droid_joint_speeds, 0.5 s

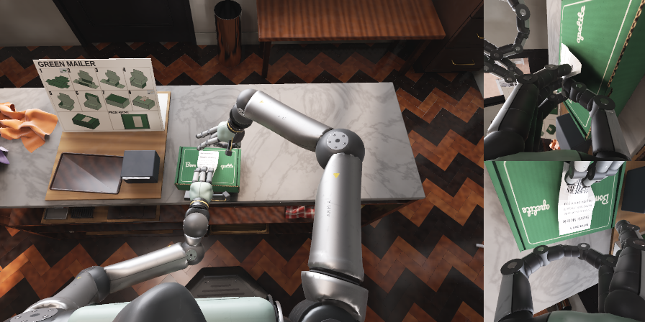R joints 91 19 -113 70 -52 22 61, 627 -51 995, -2 36 -93, 9 93 35, 0, tips 0 -8 128, 23 77 145, 0 3 130, -23 87 142. L joints 17 17 -76 103 67 -44 7, 542 8 964, 90 -7 -42, -42 4 -91, 0, tips 0 7 144, 23 0 145, 0 -6 147, -23 2 145. Torso joints 871. Base. Camera 156 -100 1940, 40 -2 -92, -4 -100 1

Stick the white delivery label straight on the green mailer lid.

[-0.18, -0.78, -0.29, -1.00, -0.11, 0.51, -0.05, 1.00, 0.000, 0.000, 0.000, 0.000, 0.000, 0.000, 0.000, 0.000, 0.000, 0.000, 0.000, 0.000, 0.00, 0.00, 0.00, 0.01, 0.00, 0.00, -0.01, 1.00, 0.000, 0.000, 0.000, 0.000, 0.000, 0.000, 0.000, 0.002, -0.001, 0.000, 0.000, 0.000, -0.002, 0.000, 0.000, 0.000]
